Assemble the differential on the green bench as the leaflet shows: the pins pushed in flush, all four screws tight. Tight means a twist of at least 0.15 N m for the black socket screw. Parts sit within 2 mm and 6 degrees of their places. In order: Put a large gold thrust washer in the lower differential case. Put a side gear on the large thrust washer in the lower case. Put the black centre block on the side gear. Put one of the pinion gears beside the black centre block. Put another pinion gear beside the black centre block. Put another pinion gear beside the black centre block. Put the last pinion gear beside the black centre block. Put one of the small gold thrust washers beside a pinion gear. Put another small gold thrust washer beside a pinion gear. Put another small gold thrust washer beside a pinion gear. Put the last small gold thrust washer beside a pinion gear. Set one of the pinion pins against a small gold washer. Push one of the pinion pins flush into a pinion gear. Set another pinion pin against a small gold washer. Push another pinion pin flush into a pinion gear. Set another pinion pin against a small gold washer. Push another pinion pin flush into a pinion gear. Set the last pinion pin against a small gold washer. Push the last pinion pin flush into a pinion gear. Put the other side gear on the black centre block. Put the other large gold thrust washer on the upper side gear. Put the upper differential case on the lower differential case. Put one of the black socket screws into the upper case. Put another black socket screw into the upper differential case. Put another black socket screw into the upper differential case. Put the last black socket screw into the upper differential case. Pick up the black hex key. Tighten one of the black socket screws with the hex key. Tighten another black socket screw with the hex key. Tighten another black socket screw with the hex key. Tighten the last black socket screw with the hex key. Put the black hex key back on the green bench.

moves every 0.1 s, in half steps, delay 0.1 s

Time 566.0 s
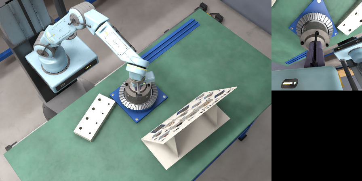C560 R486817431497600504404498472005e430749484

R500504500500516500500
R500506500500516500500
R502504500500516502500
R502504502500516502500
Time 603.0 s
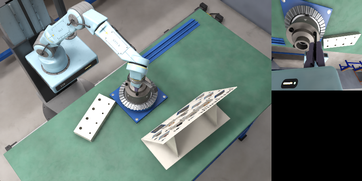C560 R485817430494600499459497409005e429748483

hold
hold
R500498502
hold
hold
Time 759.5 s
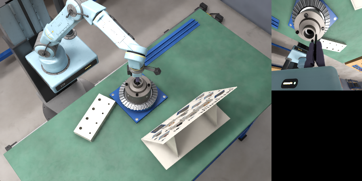C560 R486808439500600499510500401005e426744492

R501500516500464500500
R501500520500464500500
R499498518500464500500
R501500516502462500500
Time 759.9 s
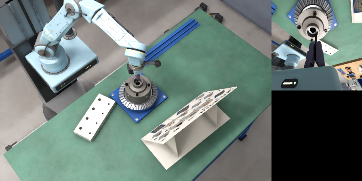C560 R486808442500600499538499407005e424742493

R501502516502462500500
R501500516500464500500
R503498518500464500500
R503500520500464500500
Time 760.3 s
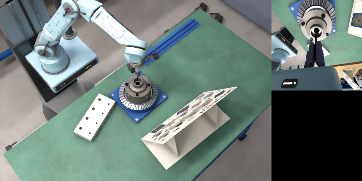C560 R487808446500600500560500420005e423741494

R501500518500464500500
R501498518500464500500
R501500518500462500500
R501500518500462500500
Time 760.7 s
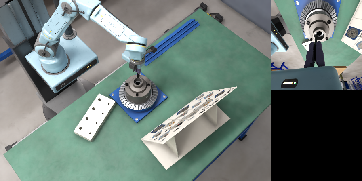C560 R487808450500600500582500443005e421739494

R501500518500464500500
R501500516500464500500
R503500516500464500500
R501500514500464500500
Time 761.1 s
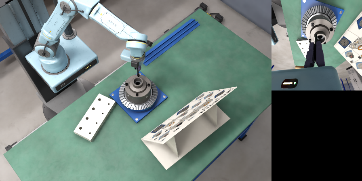C560 R487808454500600500595500468005e419738495

R501500512500464500500
R501500512500462500500
R499504512500462500500
R497506510500464500500
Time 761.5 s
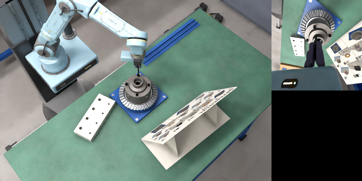C560 R488808457500600500600500497005e418738494

R499508510500464500500
R501510510500464500500
R501510508500462500500
R500510506500464500500
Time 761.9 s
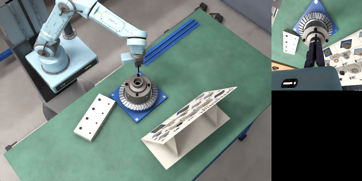C560 R488810459500600500597500525005e417737494

R500512506500464500500
R502512504500464500500
R500512502500464500500
R498512500500464500500
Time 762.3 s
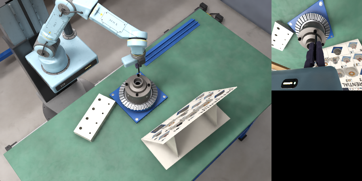C560 R488813460500600500586500551005e417738492

R498512500500462500500
R498510500500462500500
R498508500500464500500
R498506502498464500500
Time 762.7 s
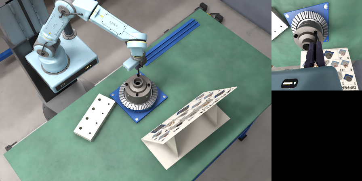C560 R487815460500600501570500571005e417738491

R500506500500464500500
R500504500500466500500
R498502500500478500500
hold
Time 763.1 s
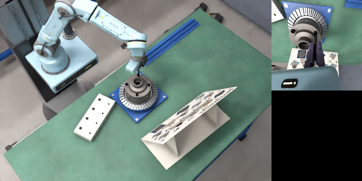C560 R487816460500600500549500587005e416738490

R500500500
hold
hold
R498500498
R496500496
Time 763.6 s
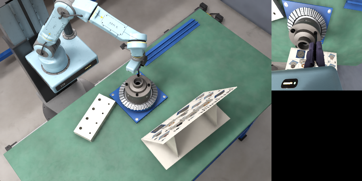C560 R487816460500600500549500587005e416738490

hold
R500502498
R500504500
R500504500
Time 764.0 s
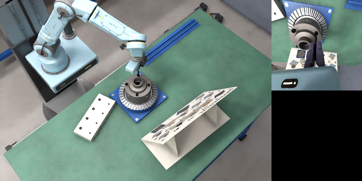C560 R487817459500600500549500587005e416738489

R500502500
R500502500
R500502500
R500504500
hold
R500500500
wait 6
R500498500
hold
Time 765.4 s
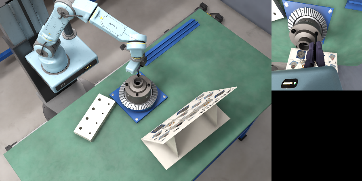C560 R487817459500600500549500587005e416738489

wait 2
R500502502
hold
R500504500
R500504500
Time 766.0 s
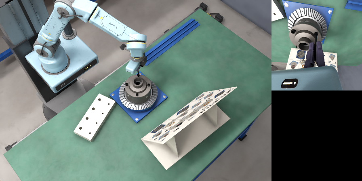C560 R486817460500600500549500587005e416738489

R500500500
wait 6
R500502500
hold
R500504500500514500500
R500504500500530500500
R500504500500538500500
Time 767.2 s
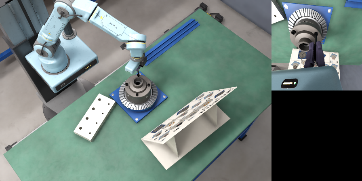C560 R487817460500600500558500581005e416737490

R500504500500540500500
R500504500500542500500
R502504500500542502500
R502504500500542502500
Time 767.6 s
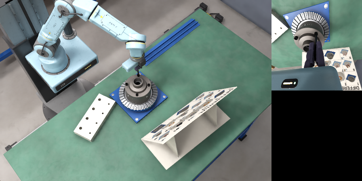C560 R487817460500600500580500560005e417738492

R500504500500542500500
R500504498502542500500
R500504498502540500500
R502504498500540500500
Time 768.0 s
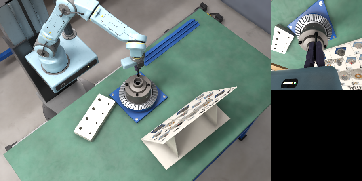C560 R487817459501600501595499532005e418738493

R502504500498542500500
R502504498500542502500
R502504498500542500500
R502504498500550500500
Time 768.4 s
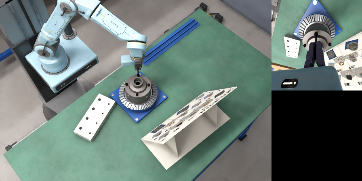C560 R487817459500600500600500501005e419738495

R502504498500560500500
R502504498500564500500
R500504496500566500500
R500504496500568500500
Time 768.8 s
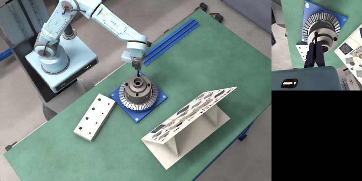C560 R487817459500600500589500455005e421739497

R500504498498568500500
R500504498498566500500
R500504496500566500500
R500504496500568500500
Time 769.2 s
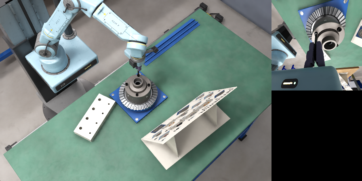C560 R487817459500600500556500417005e422740500

R500504498498568500500
R500504498498568500500
R498504496500566500500
R498504498500566498500
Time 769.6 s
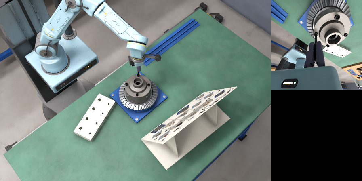C560 R487817458500600501509501400005e424741503

R498504498498568500500
R498504498498568500500
R498504500498568500500
R498504500498566500500
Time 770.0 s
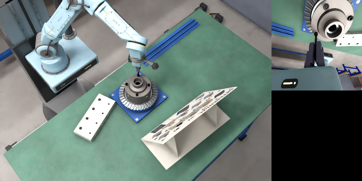C560 R487817458500600500464500407005e425742505

R498504498500566500500
R498504500500568500500
R498504500498568500500
R498504500498568500500
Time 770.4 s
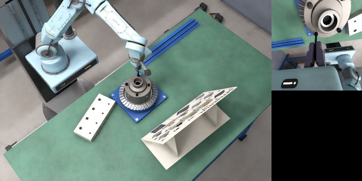C560 R486817458500600500419500441005e427743509

R498504500500566500500
R498504500500566500500
R500504502498568502500
R500502502498568502500
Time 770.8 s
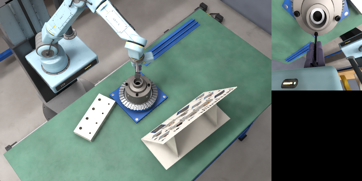C560 R486817458500600500401500488005e429745512

R498504500500566500500
R500504500500566500500
R500504502498568500500
R500504502498568500500
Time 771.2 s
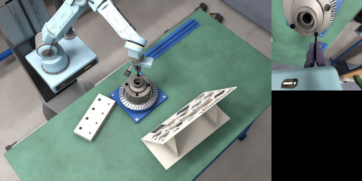C560 R486817458500600501408500538005e430746515

R500504502498568500500
R502502502500568502500
R502504502500566502500
R500504500500556500500
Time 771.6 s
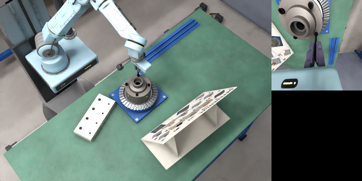C560 R486817459499600500433499575005e432748517

R500504500500544500500
R500500500500526500500
hold
hold
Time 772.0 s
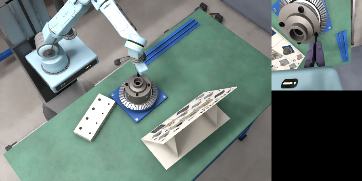C560 R486818459500600501456499590005e433749518

R500496500
R500492500
R500488500
R500490500
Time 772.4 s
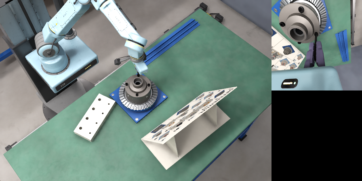C560 R486816459500600500456499590005e433749518

hold
R500498500500498500500
R500500500500486500500
R500500500500470500500
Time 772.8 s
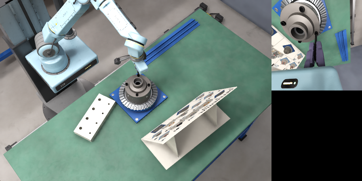C560 R486816459500600500452500588005e432748518

R500500498500448500500
R500500498500430500500
R500502498500416500500
R500500498500408498500
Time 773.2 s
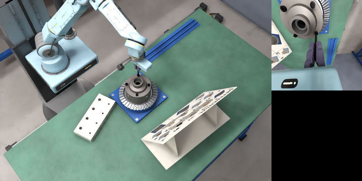C560 R486816459499600500415499553005e431747516

R500500498500404498500
R500500498500404500500
R502498498500404500500
R502498498500404500500
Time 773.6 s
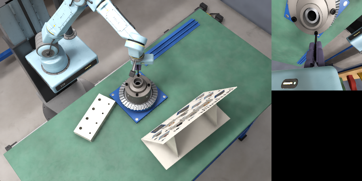C560 R486816458500600500400500492005e428744513

R502498500500402500500
R502500500500402500500
R502500498500404500500
R502500500500404500500
